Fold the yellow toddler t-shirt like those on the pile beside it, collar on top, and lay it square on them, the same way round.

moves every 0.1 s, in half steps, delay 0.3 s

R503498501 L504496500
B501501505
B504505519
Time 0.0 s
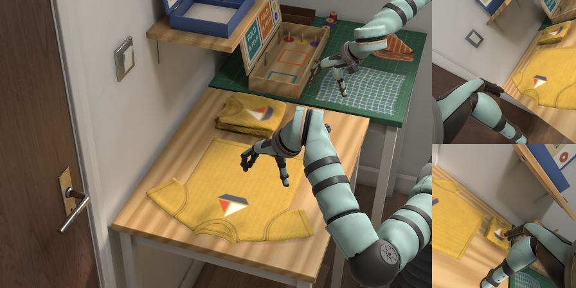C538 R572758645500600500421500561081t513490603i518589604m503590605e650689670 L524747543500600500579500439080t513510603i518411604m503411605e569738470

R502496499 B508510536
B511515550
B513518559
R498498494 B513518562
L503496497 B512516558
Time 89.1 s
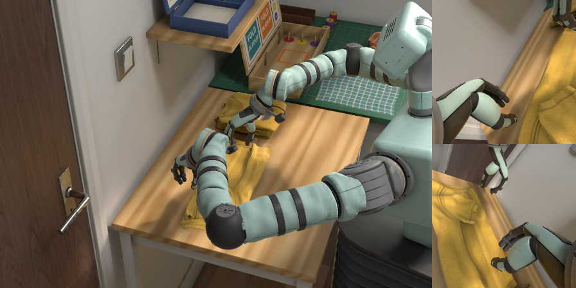C538 R513796632500600501401500487025t513521605i518558605m503558605e595758681 L477798595500600500570500429025t513479605i518442606m503442605e504750504

R498494444500472500500 L500496487500526500500
R497496446500472500500 L500496487500526500500
R496496444498472501500 L502498487500528500500
R496498444498472501500 L502498487500528500500
R494500445500472500500 L502498489500528500500
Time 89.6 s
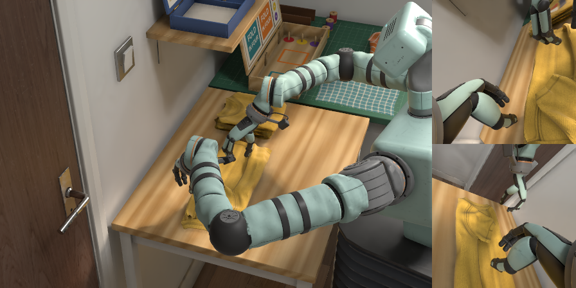C538 R512795617500600501408500461025t513520605i518558605m503558605e588758675 L477797592500600500549500413025t513480605i518442606m503441605e505748499

R494502445500474500500 L503500490500528500500
R494504445500474500500 L501500489500528500500
R495506447500474500500 L501502491500528500500
R495506449498474501500 L503504490500528500500
R493508449498476501500 L503506490498526501500
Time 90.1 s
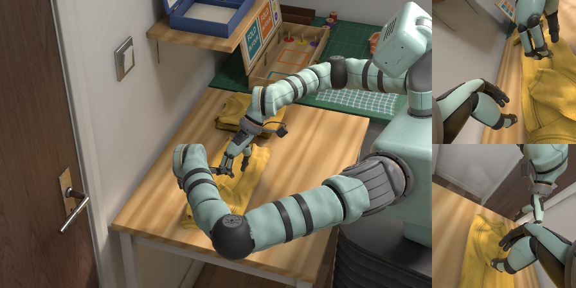C538 R509796600500600501423501437025t513520605i518558605m503558605e581760666 L477798588500600501522501402025t513480605i518442606m503441605e506749497

R494508451501476502500 L501506491498526501500
R495508453501478502500 L502506493500524500500
R493510456498480501500 L502506493500524500500
R493510460500480500500 L504506492500522500500
R493510462500480500500 L503506495500520500500
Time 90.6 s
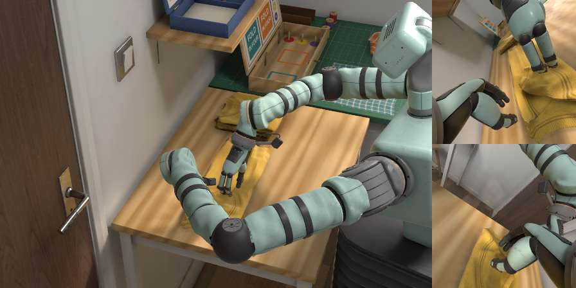C538 R507799588500600500437500422025t513520605i518558605m503558605e575762654 L476800586500600500499500400025t513480605i518442606m503441605e506752497

R494510464501482502500 L503506495500520500500
R495508466499484503500 L503506495500518500500
R496508470498486501500 L503506495498516501500
R498506475500490500500e491494467 L503504497498514501500
R499502485501494502500e494490481 L504500499500508500500
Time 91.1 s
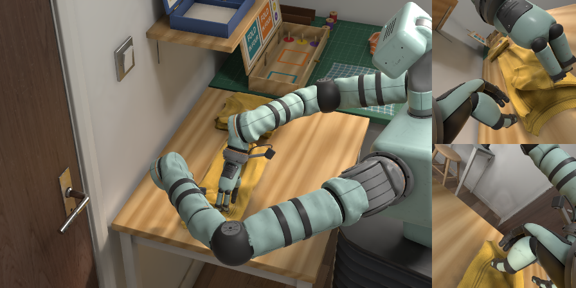C538 R504803577500600500452500412025t513520605i518558605m503558605e571763642 L476803584500600501480501402025t513480605i518442606m503441605e506755499

hold
R504496501
hold
hold
L502496499
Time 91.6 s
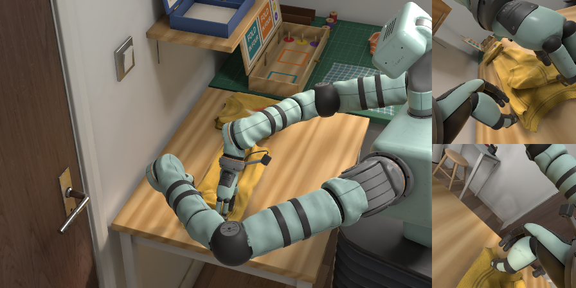C538 R503804573500600500457500410025t513520605i518558605m503558605e570762638 L476804584500600500473500404025t513480605i518442606m503441605e506756500

hold
R505496503 L503496501
hold
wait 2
R503502501 L503502501
R504510501 L503510501
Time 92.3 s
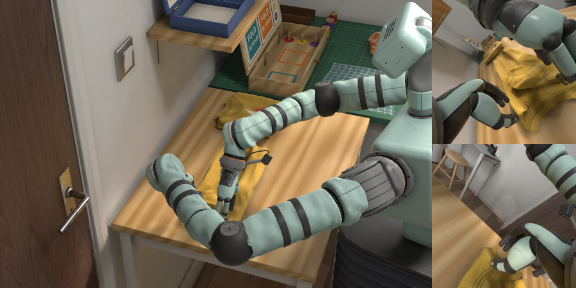C538 R503804574500600500457500410025t513520605i518558605m503558605e570762639 L476804584500600500473500404025t513480605i518442606m503441605e506756500

R504514501 L504514501
R504516501e501502496 L506516500
R504518501500500500500e499500496 L504518501
R504518501e499502496 L504518499
R504518501e499502496 L506518500
R503516503e498500494 L504518501
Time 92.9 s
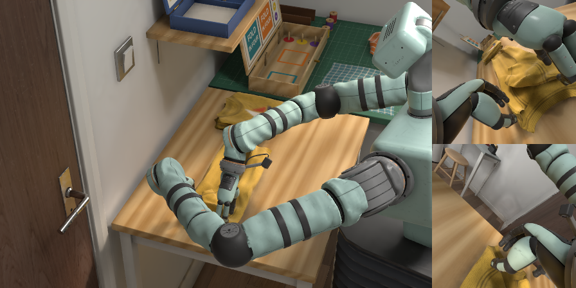C538 R503808574500600500457500410025t513520605i518558605m503558605e571763638 L477808584500600500473500404025t513480605i518442606m503441605e506758501

R505514503e498500494 L504516501498500501500
R504510501e500500494 L504510501
R504504501e498502494
L502498499
L502498499
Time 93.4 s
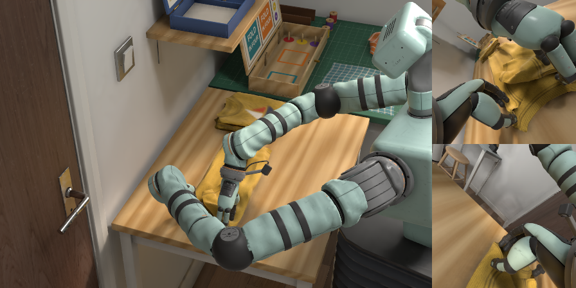C538 R504814574500600500457500410025t513520605i518558605m503558605e571763638 L477814584500600500473500404025t513480605i518442606m503441605e507761501

hold
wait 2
R503500501
R503502501 L503500501i500500499m501500500
hold
R504502501
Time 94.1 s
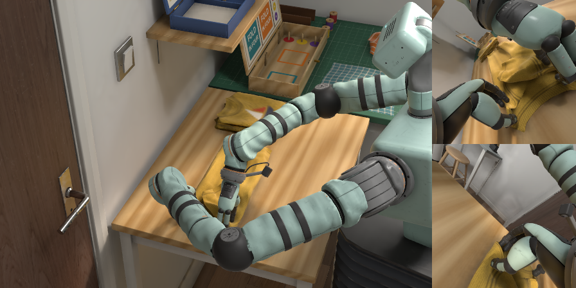C538 R504815574500600500457500410025t513520605i518558605m503558605e571763638 L477815584500600500473500404025t513480605i518442606m503441605e507761501

L504500499
R502502499 Lm500499501
hold
R503502501 L502500499
hold
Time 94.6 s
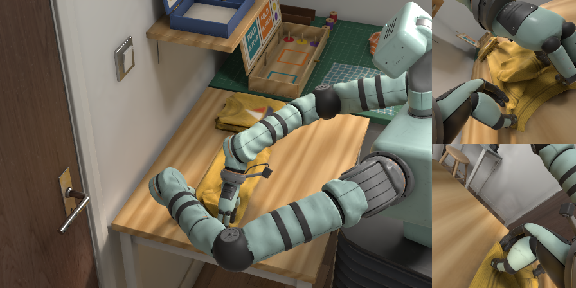C538 R504816574500600500457500410025t512520604i518558605m503558605e571764638 L477815584500600500473500404026t513480605i518442605m504442605e507761501

L503502501i500500501
hold
Rt501499500 Lm499499501
Lm499499500
hold
hold
Li501499500
hold
hold
Li500499500
Rt501499501 L502500499m501498501
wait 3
Rt500502500i500499500m500498500 Lt500497500i500502500m500501501
R503502503t500506500i500496500m500495500 L503500503t500494500i500505500m500505500
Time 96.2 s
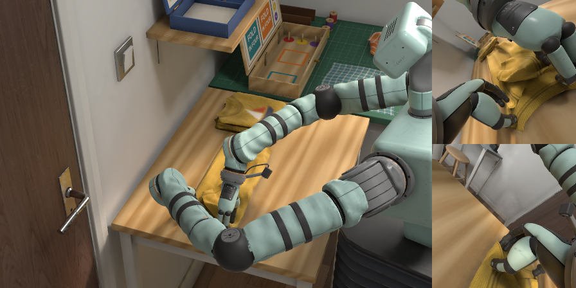C538 R504815574500600500457500410025t513520605i518558605m503558605e571764638 L477815584500600500474500404026t513480605i518441605m504441605e507762501

R506502504
R506502504i500496500m500495500 L503502503t500495500i499505500m500505500
R503502503t500506500i500496500m500495500 L503502503t500495500i499506500m500505500
R503502503t500506500i500496500m500495500 L503502503t500495500i500506500
R504502505t500506499i500496500m500495500 L504502505t500494500i500506500m500505500
R504502505t500507499i500495500m500495500 Lt500493499i500507499m500505500
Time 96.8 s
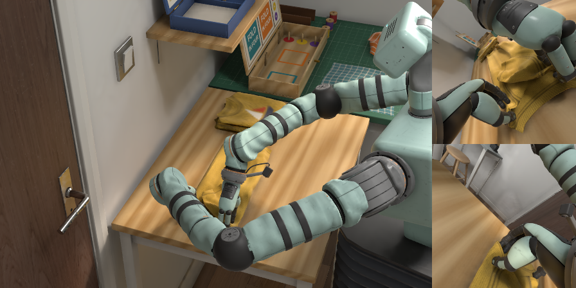C538 R504815575500600500457500410016t512525605i518554605m503552605e571764639 L477815585500600500474500404014t513474605i518447606m504447605e507762502

R504502505t500507499i500495500m500495500 L503500503t500493499i500508499m500505500
R504502505i500495500m500495500 L504500505t500492499i500508499m500505500
Rt500505500i500495500m500495500 Li500507499m500505500
R505502503t500505500i500494500m500494500 L503502503t500498499i500507498m500505500
R506502504t500501500i500493499m500494500 L504502505i499503499m500505500
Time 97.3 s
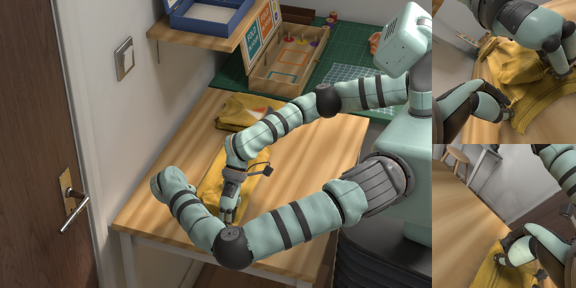C538 R505815576500600500457500410002t513531605i518548606m503545605e571764640 L478815586500600500474500404003t512469605i518453606m504453605e506762503

Rt500500499i500492498 Lm500506500
Rt501507498i499494498m501496498 Lt501493498i499503499m500501499
Rt501516495i499491496m501494496 Lt502485496i499507497m500502498
Rt502523492i498488495m501493495 Lt503478492i499512495m500504496
Rt503525490i498487494m501491495 Lt503476491i499514494m501505497
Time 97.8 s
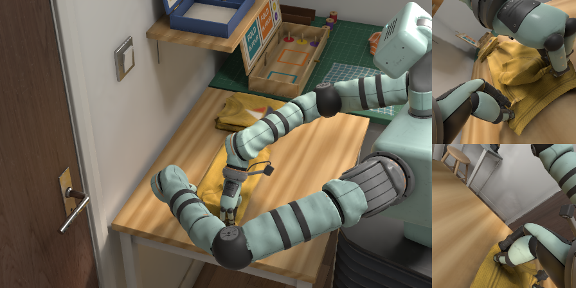C538 R505815576500600500457500410000t512530605i518542606m503541607e572764641 L478815587500600500474500404001t512471605i518456606m503459606e506762503

hold
hold
L501500502
Ri495492496
hold
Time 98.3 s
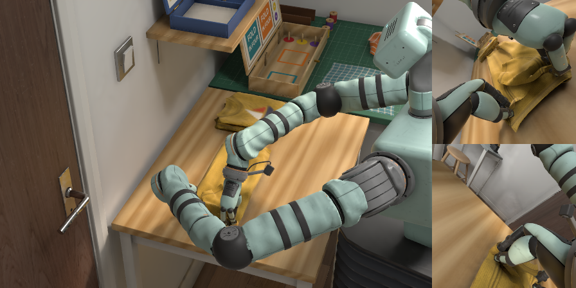C538 R505815576500600500457500410000t512531605i521538604m504541606e572764641 L478815587500600500474500404000t512468605i516456606m504458605e506762503

R501500504 L503498501
R501494504 L503490501
R503486503498500501500 L503482501498500501500
R505478503 L503478503
R506476504498500501500 L506476504499500503500
R506474506498500501500 L506474506496500501500
R506474506496500501500 L507474508
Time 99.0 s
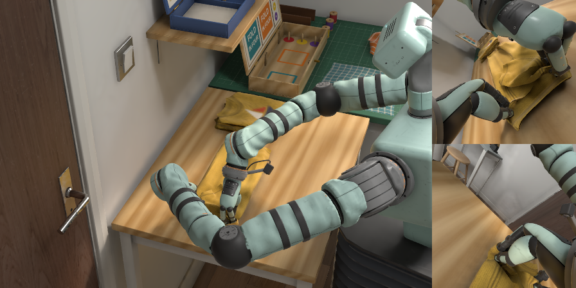C538 R505814577500600499457500410000t511532605i521538604m504541606e572763643 L478813587500600499474499404000t512468605i516456606m504458605e506760503

R505474509 L506474511498500501500
R506474513498500501500 L506474511
R509472514498500501500 L508472512496500501500
R510472516496500501500 L510472516
R509472520 L511472520496500501500
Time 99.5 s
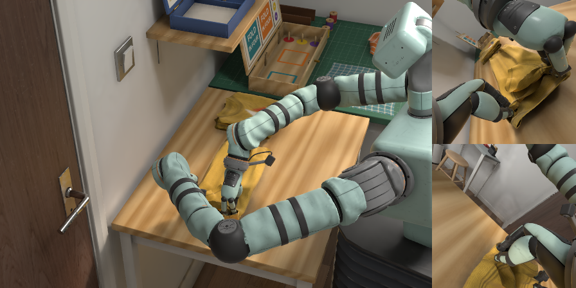C538 R506807579499600497457497410000t511532605i521538604m504541606e572761647 L479807589499600497474497404000t512468605i516456606m504458605e505757505

R511472521498500501500 L510470522
R512472523498500501500 L510472524498500501500
R511472526496500501500 L513472527496500501500
R514474529 L514472529
R513478527498498501500 L513476525498500501500
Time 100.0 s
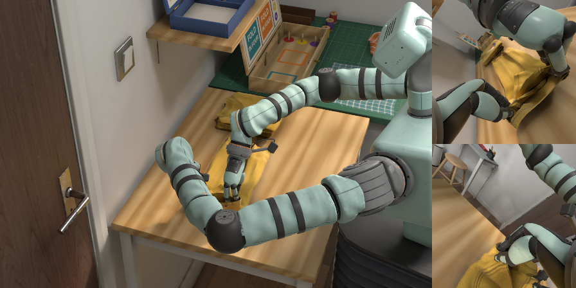C538 R508800584498600495457495410000t511532605i521538604m504541606e574758654 L480800594498600494474494404000t512468605i516456606m504458605e503754509

R507486515 L509486514
R503494503
hold
hold
hold
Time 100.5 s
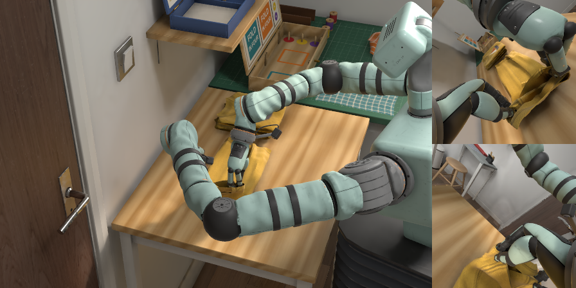C538 R509796590497600493457493410000t511532605i521538604m504541606e576757659 L483795599498600492474491404000t512468605i516456606m504458605e502752513

R511486515499502503500 L510486516498500501500
R518474528 L515476531496500501500
R519472536496500501500 L517474538494502502500
R517476538 L518478540
R518480540498500501500 L518480540496500501500
